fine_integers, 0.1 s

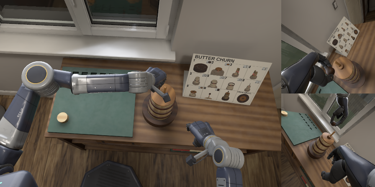R 397 -361 353, 1 0 -100, 83 56 1, 29, tips 15 17 124, 15 77 125, 6 44 74, -10 40 66, -21 39 59. L 558 -170 396, -1 0 -100, -92 38 1, 18, tips 15 -29 124, 23 -63 125, 6 -61 125, -10 -43 56, -22 -42 51. Base. Camera 187 -196 1195, 37 10 -92, 26 -97 0
39679,-36143,35257,14774,27656,42,2865,1539,1664,12375,1516,7703,12517,638,4354,7439,-994,4023,6604,-2144,3897,5930,55819,-16983,39618,17385,-26053,-142,1843,1506,-2879,12417,2339,-6348,12527,648,-6097,12517,-1006,-4332,5569,-2194,-4205,5117,0,0,0

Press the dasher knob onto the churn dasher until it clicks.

39665,-36172,35277,14767,27657,55,2874,1550,1643,12375,1520,7695,12518,641,4357,7392,-996,4027,6613,-2127,3896,5931,58040,-20140,39217,17378,-26190,-16,348,1618,-4580,11921,2202,-5470,12247,612,-5311,12207,-1018,-4360,5545,-2134,-4128,5142,-8,10,3
